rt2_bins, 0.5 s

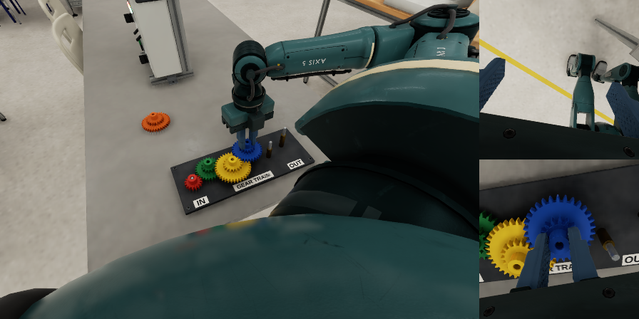R 322 -348 70, 0 0 -100, -31 -95 0, 21. L 376 347 339, 0 0 -100, 0 -100 0, 110. Base. Head -48 52. Camera 80 -56 474, 42 -46 -78, -74 -68 0

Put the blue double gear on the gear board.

0 128 128 127 128 128 128 158 128 128 128 128 128 128 0 128 128 128 128 128
